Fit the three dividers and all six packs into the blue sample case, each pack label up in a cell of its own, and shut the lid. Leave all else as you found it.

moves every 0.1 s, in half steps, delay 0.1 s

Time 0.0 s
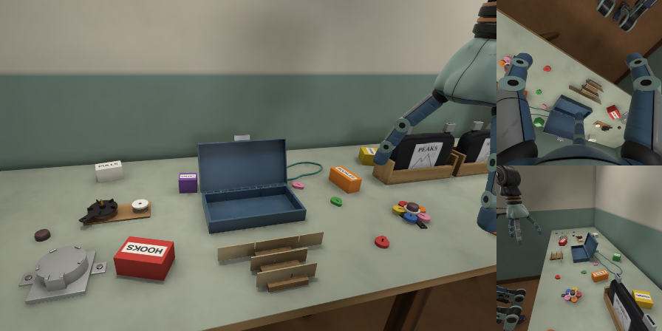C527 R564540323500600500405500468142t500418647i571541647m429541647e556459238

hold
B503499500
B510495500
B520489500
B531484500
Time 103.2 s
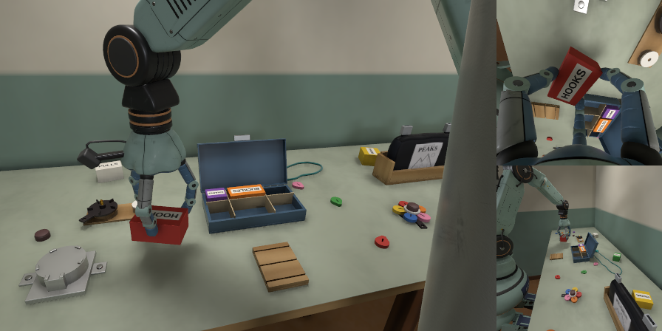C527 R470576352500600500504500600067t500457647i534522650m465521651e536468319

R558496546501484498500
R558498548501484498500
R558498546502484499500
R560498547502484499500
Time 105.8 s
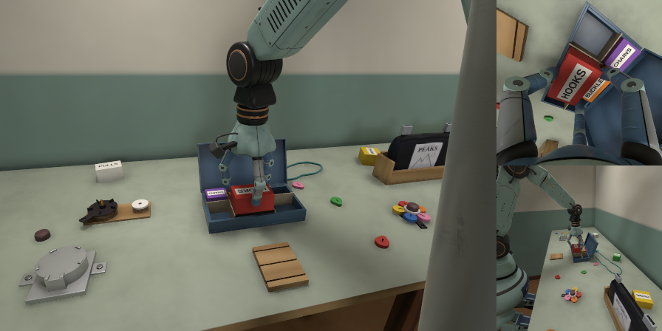C527 R507581381501600502473498596067t500457647i534522650m465521651e549466326

R500502500
R500504500
R500504500
R500504500
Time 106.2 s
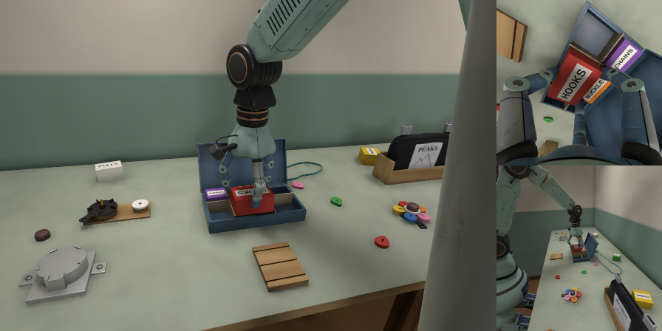C527 R507582381501600502473498596067t500457647i534522650m465521651e549466326

R500502500
R500504500
R500504500
R500504500
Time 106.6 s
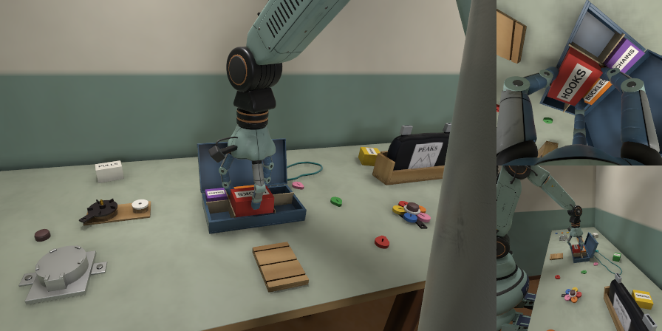C527 R507583381501600502473498596067t500457647i534522650m465521651e549467327

Rt500500499
R500500500i500496500
hold
Rt500504499m501495500
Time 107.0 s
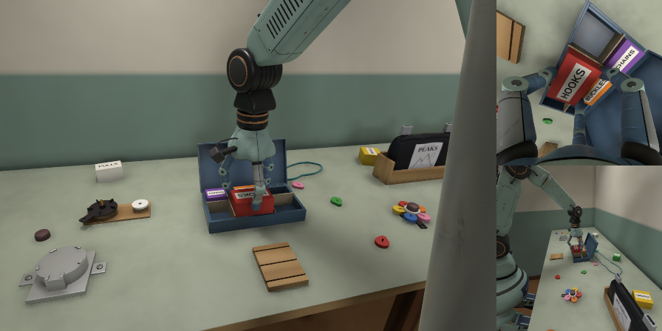C527 R506583381501600502473498596067t500455647i534521650m465520651e549467327

Rt500507499m502495500
Rt500509499m503496500
hold
hold
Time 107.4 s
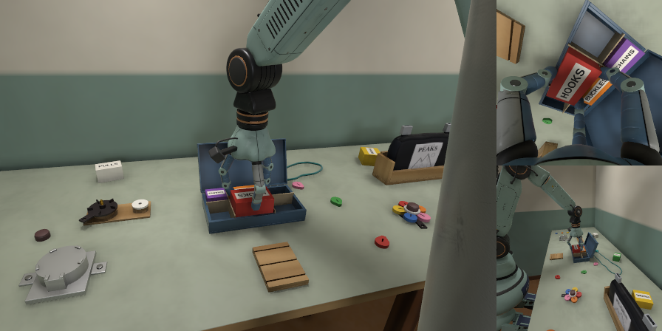C527 R506583381501600502473498596067t500455646i534521650m466520651e549467327

R500500500t500502500
R499498502
Rt500504501m503495500
Rt500506500
Rt500509500i499497500m503496500
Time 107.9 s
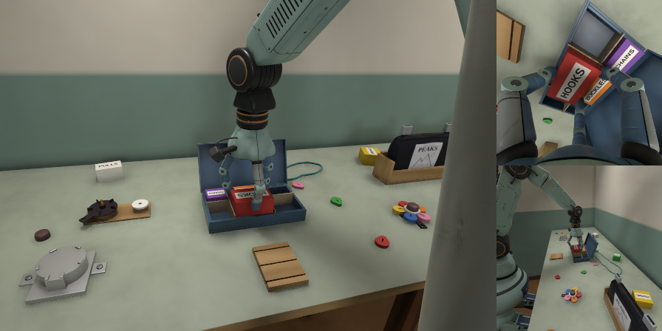C527 R506583381501600502473498596067t500454647i534521650m466520651e549467327

Rt500510499m504496500
Rt500499499i505503500m494504500
Rt500489500i508504500m492503500
Rm491502500
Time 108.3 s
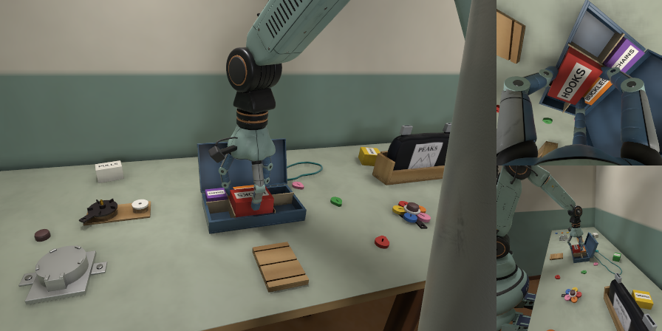C527 R506583381501600502473498596070t500455647i536522650m465522652e548467327

R500500500t500489500i508503500m492502500
Rt500493499i503501499m497501499
Rt500497499i503501498m497502498
Rt500500499i503502499m497502499
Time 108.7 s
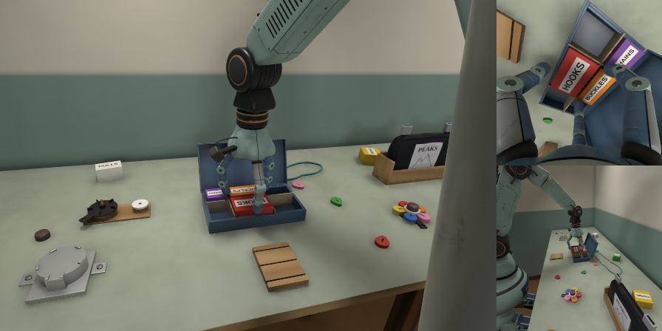C527 R506583381501600502473498596089t500442647i544525650m457524651e548467327

Rt500502500i503502499m497502499
Ri503502498m497502498
Rm497502498
hold
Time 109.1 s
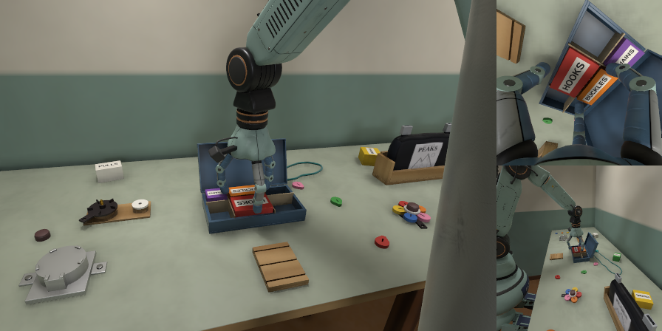C527 R506583381501600502473498596093t500444647i547527648m454526649e548467327

Ri499499499m498502498
Rm499501499
Rm500500499
R502488501m501499499
R506474500
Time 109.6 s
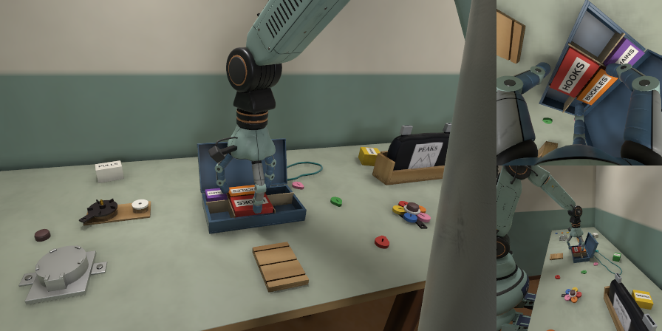C527 R506583381501600502473499596093t500444647i546526647m453528648e548467327

R523464506m502499499
R546460514
R564470525
R577486531
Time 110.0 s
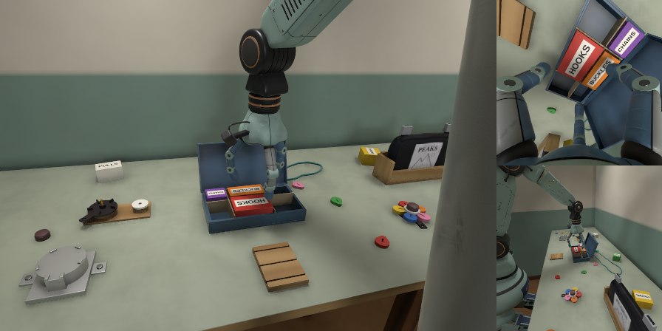C527 R515575384501600502473498596092t500444647i546526647m455526647e554463323

R584494535
R584494535
R582494540501490498500
R577496545501476498500
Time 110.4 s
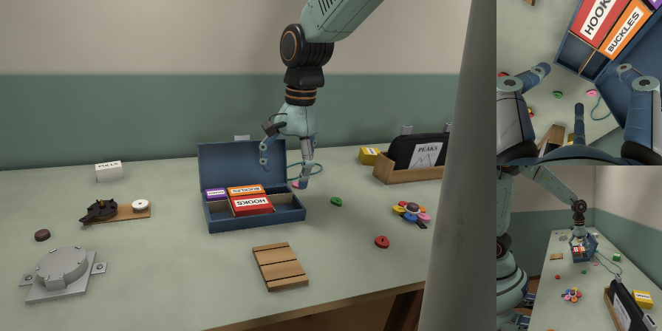C527 R531573391500600502472498596092t500444647i546526647m455526647e558463323

R573498554501468498500
R567498559499466498500
R561498566498466499500
R555498573500466500500
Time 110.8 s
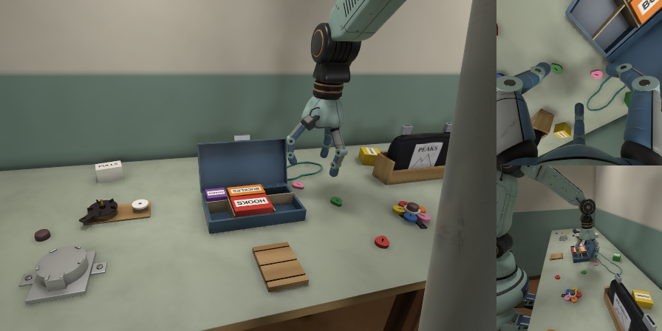C527 R547573403500600501450499587092t500444647i546526647m455526647e560465328

R547498579501464498500
R543500582501466498500
R540502583500466500500
R538502582500464500500
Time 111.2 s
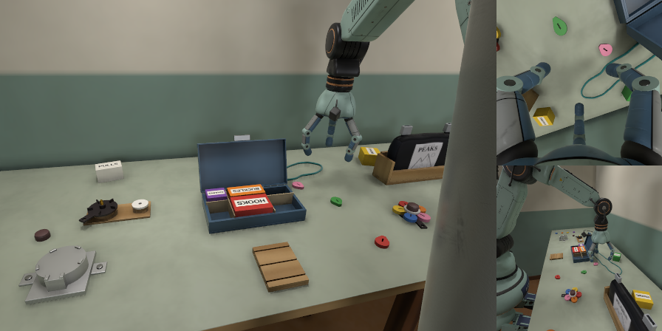C527 R558572423500600500427500568092t500444647i546526647m455526647e563474344

R539502581501466498500
R541502581502466499500
R547502579502466501500
R555504573500466500500
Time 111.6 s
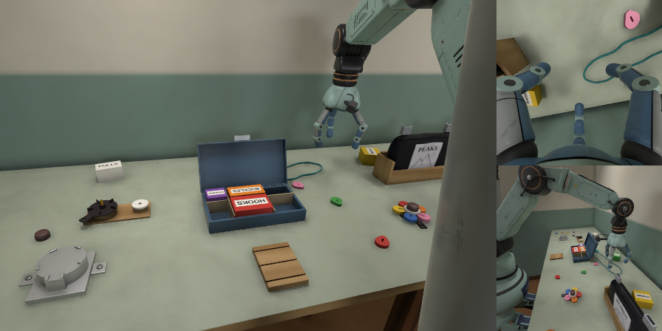C527 R566573439500600500413500549092t500444647i546526647m455526647e566483354

R564506562500466500500
R572506556502466501500
R577506547502468501500
R580508542500470500500
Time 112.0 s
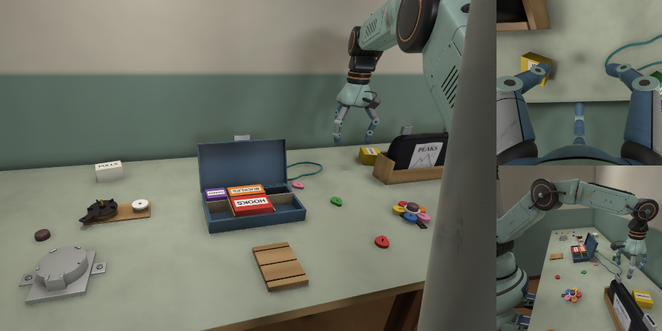C527 R580573452500600499403500525092t500444647i546526647m455526647e572497365

R574516534500480500500
R565524529
R543528518
R519530505
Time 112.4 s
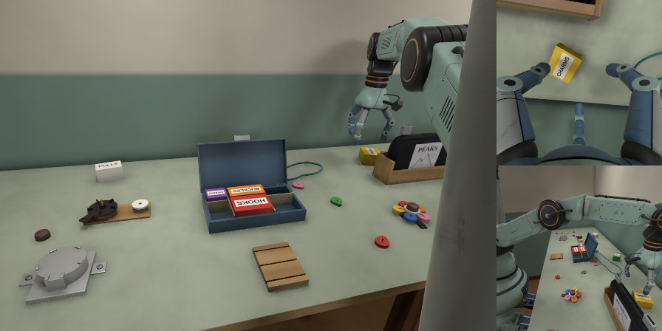C527 R595577459499600499401499514092t500444647i546526647m455526647e581513373

R504520499
R500508500
hold
hold
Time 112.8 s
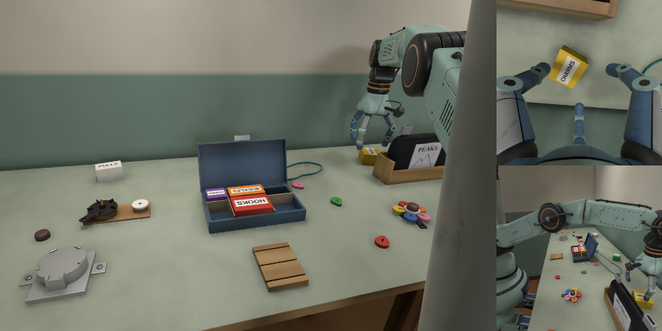C527 R597581459499600499401500514092t500444647i546526647m455526647e583515374

Rt500493500i495497500m505497500
Ri493496500m507496500
hold
Rt500496500i494497500m506497500
Ri494497500m505497500
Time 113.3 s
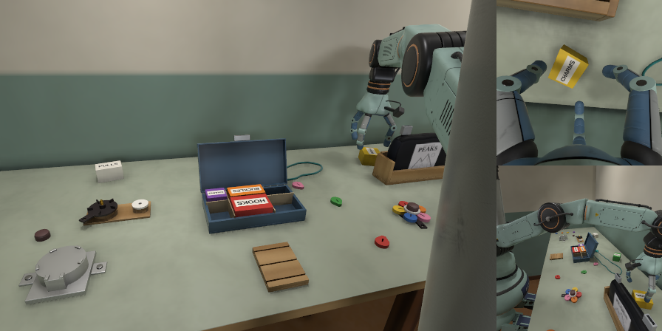C527 R597581459500600499401500514087t500437647i540523647m461523647e583515374

Rm505497500
Ri495497500m505497500
Ri495497500m505497500
Ri495497500m505497500
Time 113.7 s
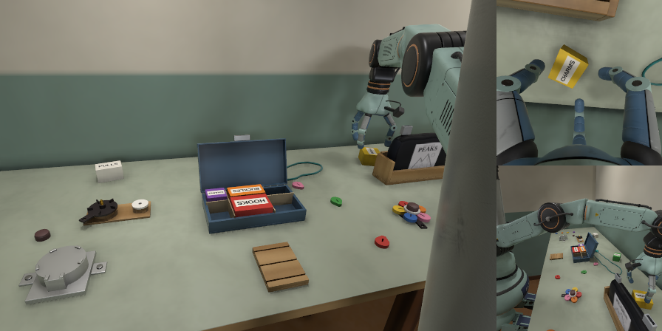C527 R597581459500600499401500514081t500435647i535520647m466520647e583515374

Ri495497500m505497500
Ri496497500
Ri497498500
Rm501499500
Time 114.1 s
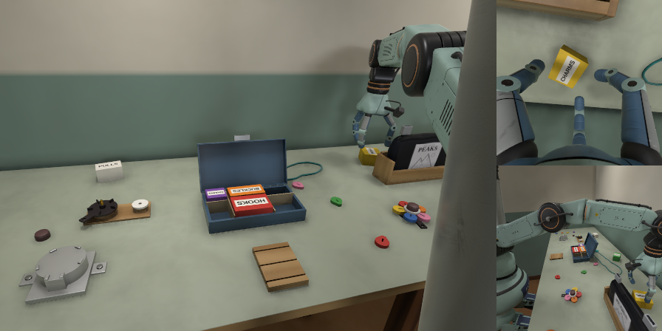C527 R597581459500600499401500514072t500435647i529517647m471517647e583515374

R500504500
R500510500
R500512500
R500512500
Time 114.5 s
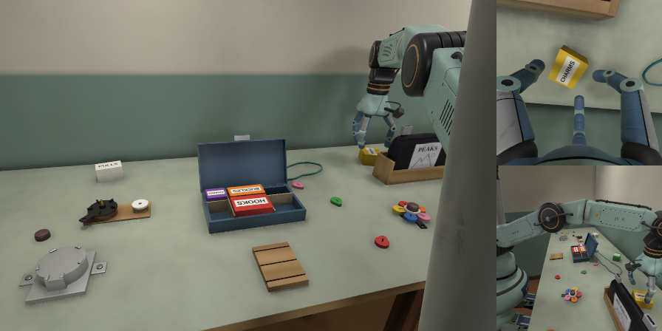C527 R597582459500600499401500514070t500435647i528516647m472516647e583515374

R502512501
R502512501
R500512500
R500510500
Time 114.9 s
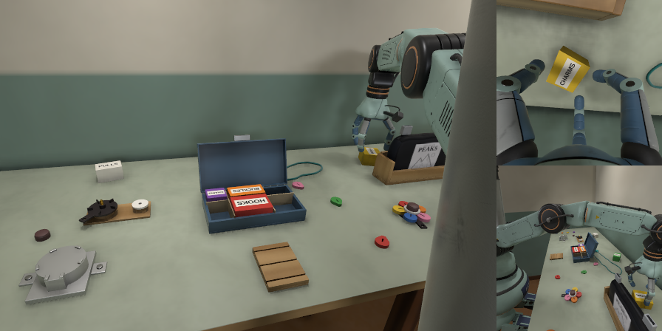C527 R597584459500600499401500514070t500435647i528516647m472516647e583516374

R499510502
R500510500
R500510500
R500510500502500499500
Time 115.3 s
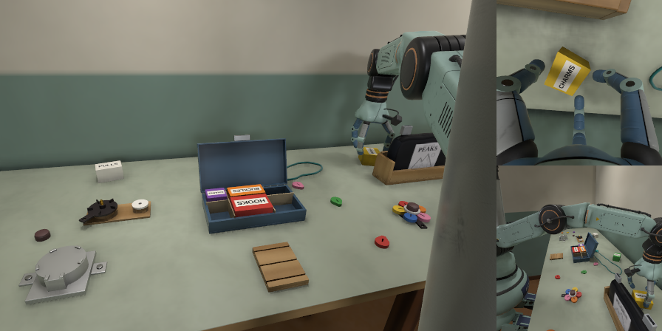C527 R597587459500600499401500514070t500435647i528516647m472516647e583516374

R500512500
R500510500
R502512501
hold
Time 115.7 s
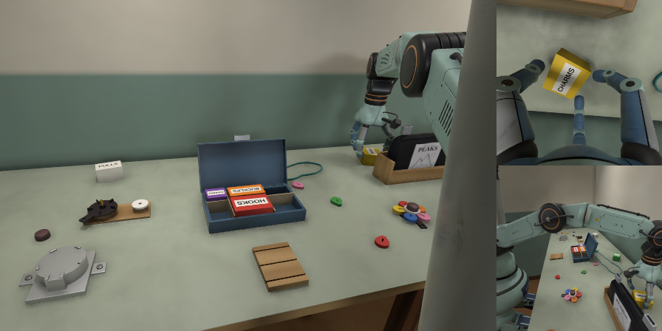C527 R597589459500600500401500514070t500435647i528516647m472516647e582515374

R500502500
hold
hold
Rt500509501i496498501m503498501
Rt500509500i497498501
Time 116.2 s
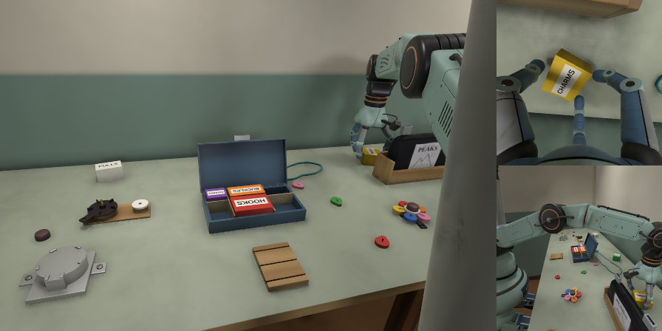C527 R597590459500600500401500514070t500435647i528516647m472516647e582516374

Rt500509500
Rt500506499i497498501m503498501
Ri497498501m503498501
Rm503498501
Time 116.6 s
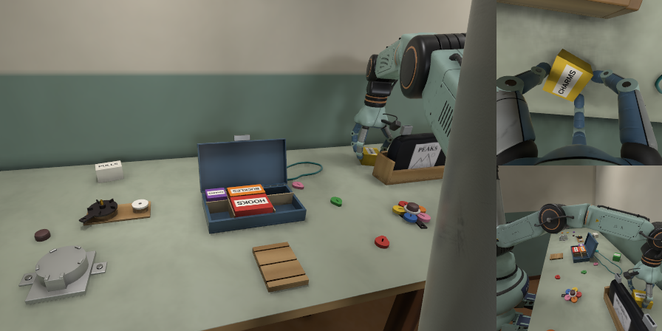C527 R597590459500600500401500514059t500445647i525514648m475514648e582516374

Rt500503500i497499501m503498501
Rt500505500i497498501m503498501
Rt500506500m503498501
Rt500507500i497498501
Rt500507499i497497500m503497500
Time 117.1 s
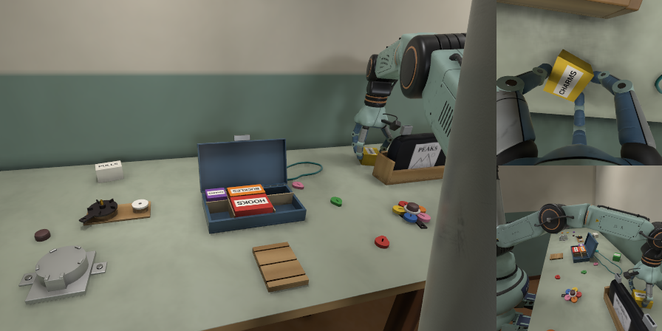C527 R597590459500600500401500514054t500447647i522514650m478514650e582516374

Ri497496500m504496500
Rt500512499
Rt500513499i498496499m503496499
Rm502496499
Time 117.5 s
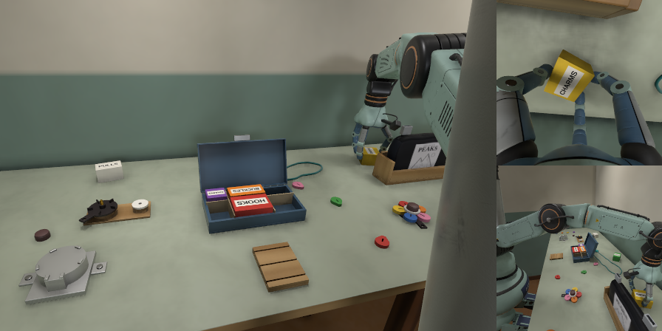C527 R597590459500600500401500514052t500449646i521514651m479514651e582516374

Rt500513498m501496499
Rt500513498i499495499
hold
hold
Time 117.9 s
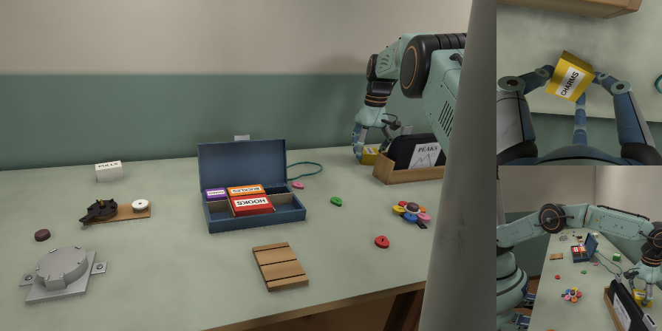C527 R597590459500600500401500514052t500451646i521515651m479516651e582516374

hold
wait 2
R499488502
R496472501
R488452497
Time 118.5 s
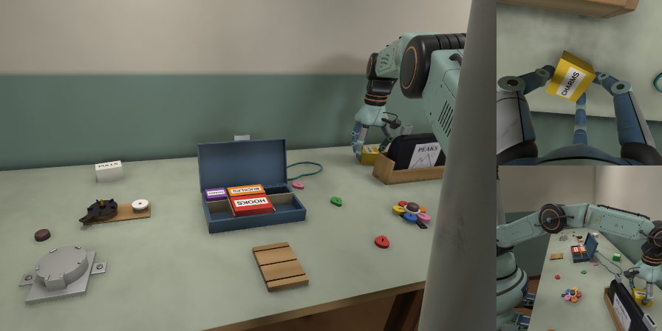C527 R597588460500600500401500514052t500452646i522516651m479516651e582516374

R477442494
R455456484500504500500
R435474471500510500500
R427484462500520500500
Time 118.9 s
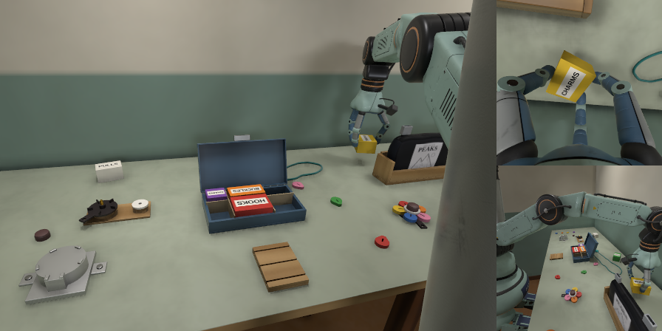C527 R589579457500600500401500516052t500452646i522516651m479516651e579509372

R430488461499530502500
R435490456499534502500
R440490447500534500500
R447490436502534501500
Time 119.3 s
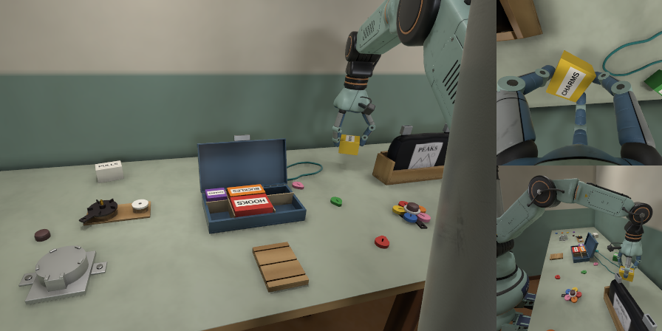C527 R575576447500600501407499538052t500452646i522516651m479516651e571495364

R454492430501536502500
R464494426499536502500
R470496424499534502500
R471496422499534502500
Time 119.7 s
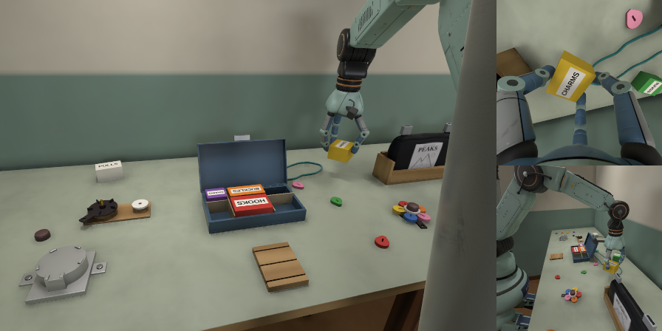C527 R564575430499600503423498563052t500452646i522516651m479516651e566478348

R473496423499534502500
R475498423500534500500
R473498423499536502500
R468496425499534502500
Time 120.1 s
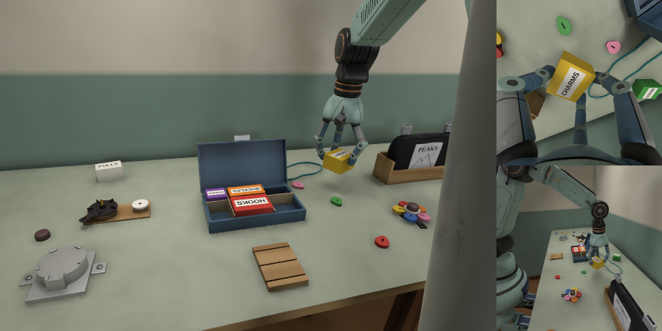C527 R559574413499600504443496582052t500452646i522516651m479516651e564468335

R463498428499534502500
R456498432499534502500
R448498439499534502500
R439498449499528502500
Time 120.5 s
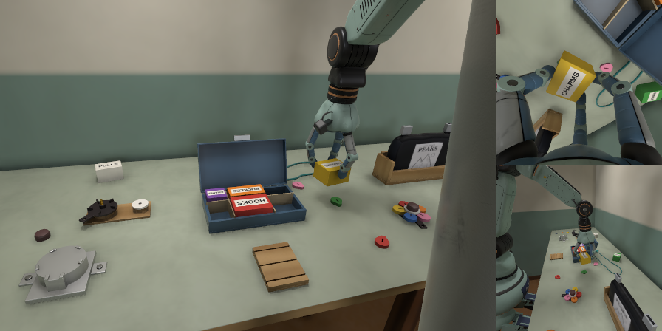C527 R551574399499600505462495593052t500452646i522516651m479516651e562464326

R432500459498520501500
R426502466
R423504469
R430510475
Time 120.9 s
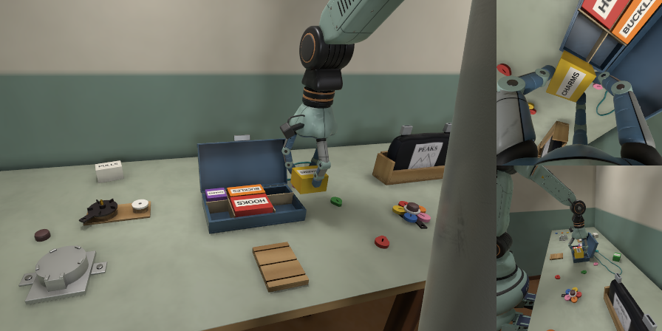C527 R535574391500600504474496596052t500452646i522516651m479516651e560462321

R443518483499500502500
R465524493
R484526498
R496516501
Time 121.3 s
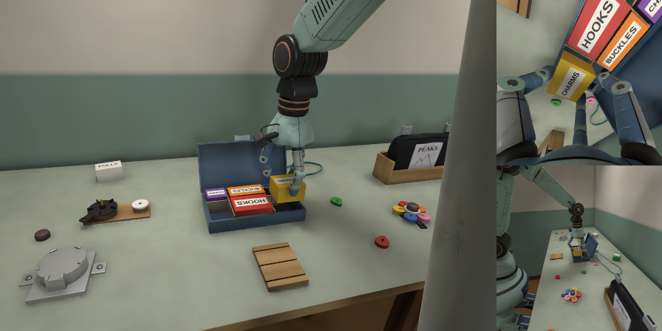C527 R525578387499600504474496597052t500452646i522516651m479516651e557463322

hold
R500500500
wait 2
R502502501
R502504501502502501500
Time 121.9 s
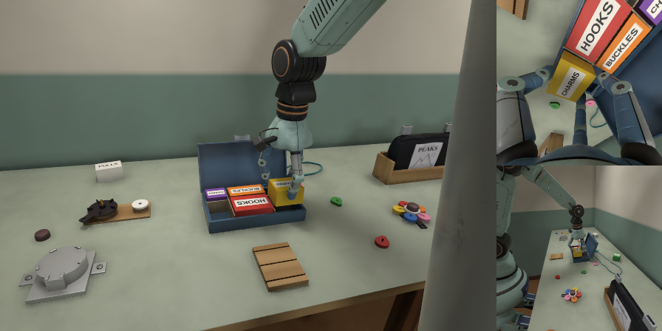C527 R525580387499600504474496596052t500452646i522516651m479516651e556464324

R502504501
R502504501
R500506500
R500506500
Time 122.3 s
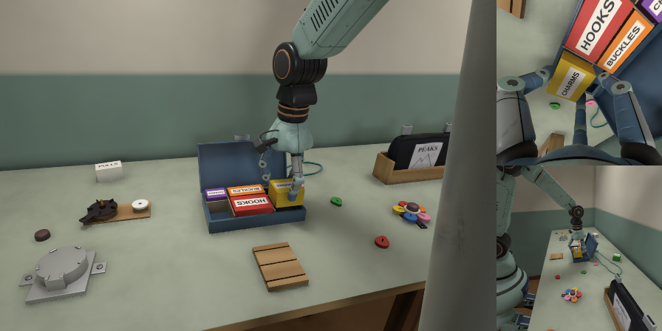C527 R525581388499600505475495597052t500452646i522516651m479516651e556464324

R500504500
R500504500
R500504500
R500504500
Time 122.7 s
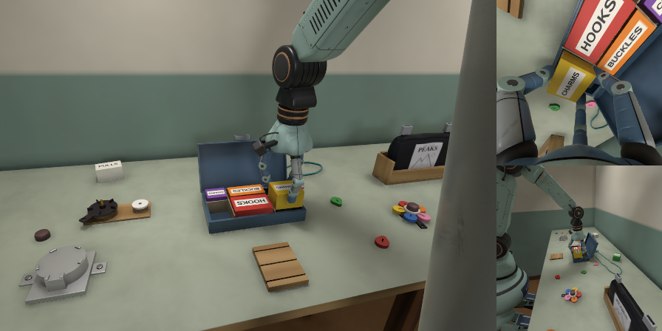C527 R525582388499600505475495597052t500452646i522516651m479516651e556464324

hold
R500504500
R500504500
R500504500
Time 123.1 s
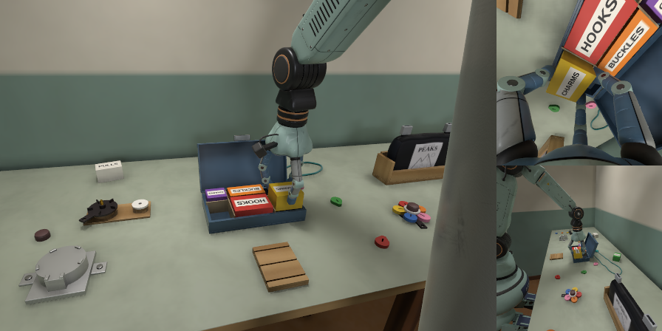C527 R525583388499600505475495597052t500452646i522516651m479516651e556464325

R500504500
R500504500
R500506500
R500508500
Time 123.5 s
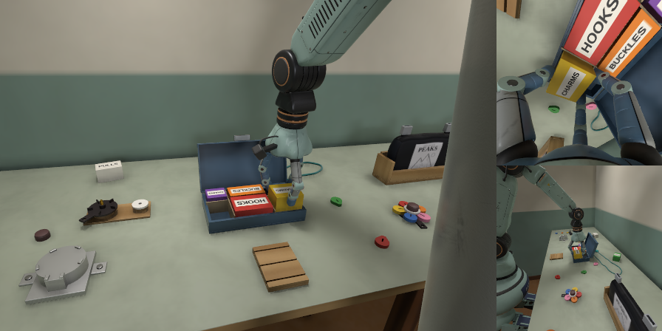C527 R525584388499600505475495597052t500452646i522516651m479516651e555465326

R500506500
hold
R500502500
hold
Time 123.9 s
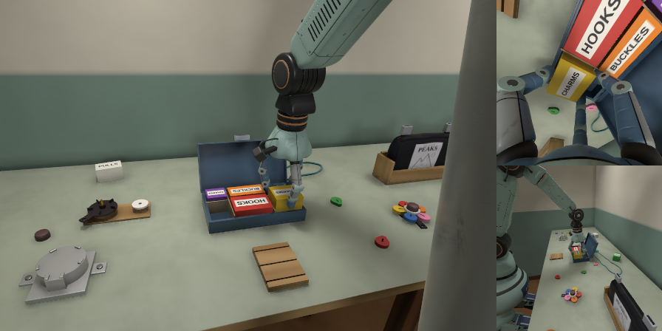C527 R525585388499600505475495597052t500452646i522516651m479516651e555465326

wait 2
Rt500490500i505503500m495503500
Ri504502500m496502500
Rt500490500i504502500m496502500
Rt500491499i503501499m497501499
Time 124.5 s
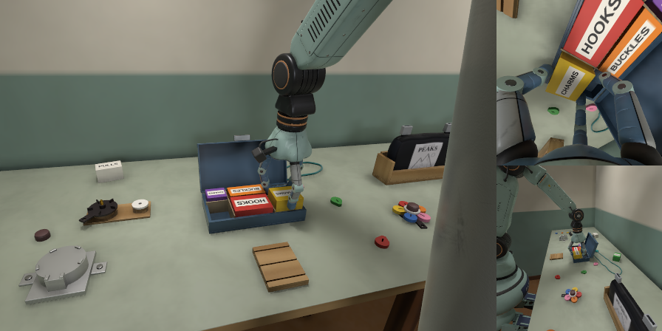C527 R525585388499600505475495597060t500446646i524517651m476517651e555465326

Rt500495500i504500499m496500499
Ri504500499m496500499
Rt500499501i504500499m496500499
Rt500498501i504501499m496501499
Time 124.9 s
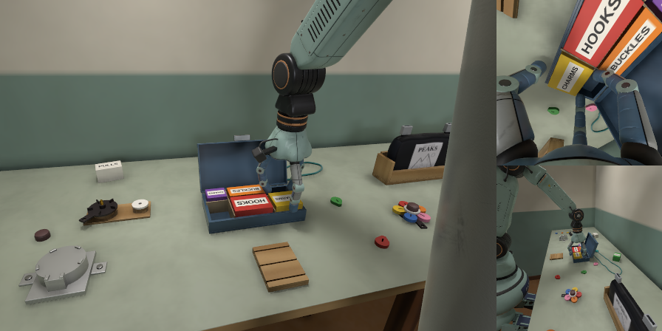C527 R525585388499600505475495597070t500438646i528518650m472518650e555465326

hold
Rt500498500i503501499m499500499
Ri503501499
Ri503501499m501499499
R500498500i502500499m502499499
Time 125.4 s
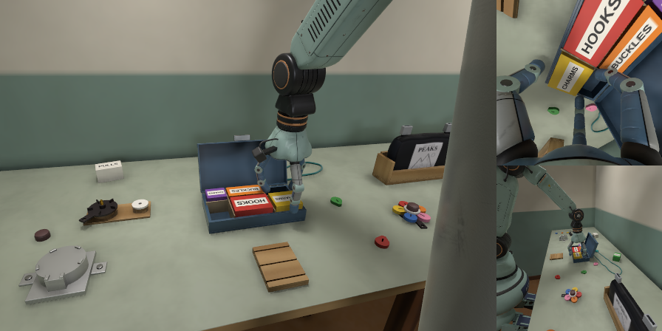C527 R525585388499600505475495597075t500435647i531518648m470518649e555465326

R502484501i500499499
R506470502i498498499m501499499
R522458512i497499499
R541454523m500500499
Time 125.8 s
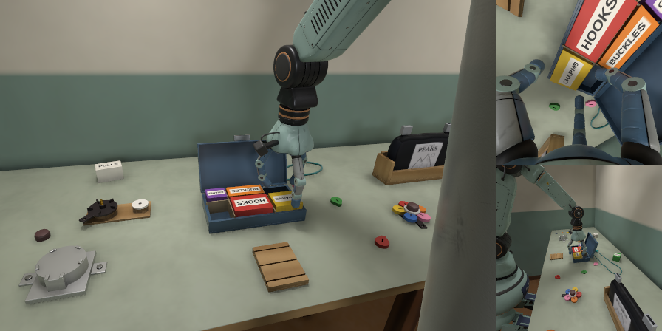C527 R526581388499600505475495597073t500435646i531517647m471517648e556464324

R561468535499498498500m499500499
R571484546499494498500
R573492552499482498500
R569494560501472498500
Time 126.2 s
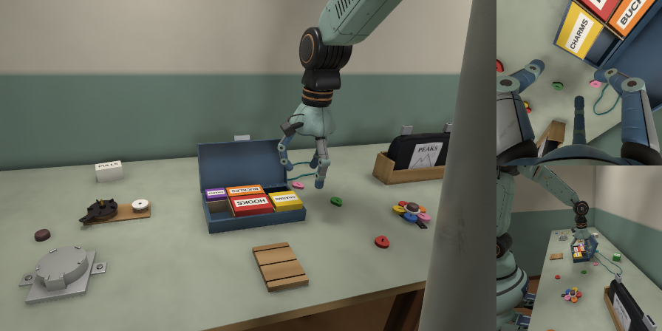C527 R540574396499600504471496596072t500435646i529517647m471517647e560463324

R556496571501468498500
R539498579499468498500
R519498586499466498500
R501498591499466498500
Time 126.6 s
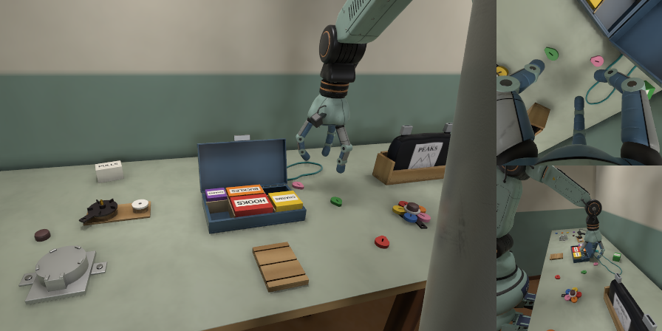C527 R550573415499600503446497584073t500435646i529517647m471517647e561470337

R489500590501468498500
R481500588501468498500
R471502587501466498500
R459504584501466498500
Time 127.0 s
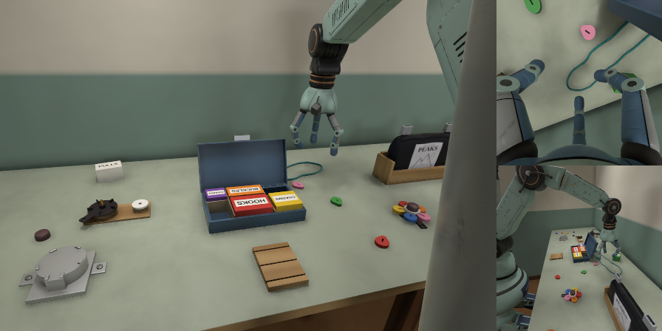C527 R546573434500600501426499568073t500435646i529517647m471517647e559483352

R444506572500468500500
R429508558500468500500
R419508547500468500500
R415510540500468500500
